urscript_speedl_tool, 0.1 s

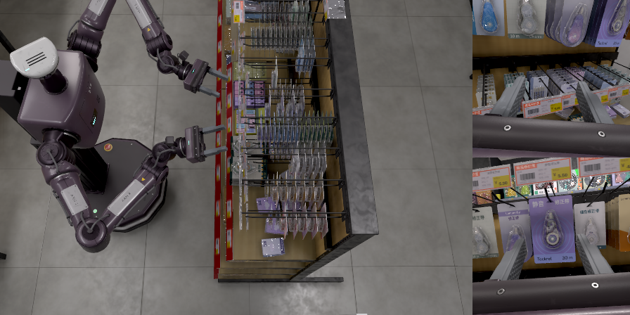R -25 1228 549, 93 -36 9, 9 0 -100, 64. L -34 1298 783, 91 3 -40, -40 0 -91, 64. Base. Camera 2490, 2 93 37, 100 -2 0

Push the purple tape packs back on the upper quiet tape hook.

speedl(in_tool([-0.019, -0.002, -0.085, 0.14, -0.14, -0.01]), a=5) # right
rq_move(107) # right
speedl(in_tool([0.001, 0.004, -0.001, 0.00, 0.00, 0.00]), a=5) # left
rq_move(106) # left
set_base([0.000, 0.000, 0.00])
